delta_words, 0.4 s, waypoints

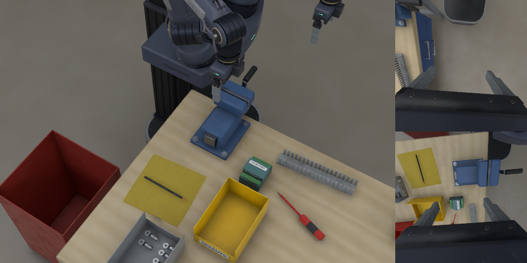R 74 1229 996, 0 100 1, 53 0 85, 96. L 392 1283 1273, 0 100 0, 53 0 85, 110. Camera 2411, 0 83 56, 100 1 0

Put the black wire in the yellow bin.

R left 59 down 69 near 43 tipaway 0 close 22 L right 0 tipaway 0
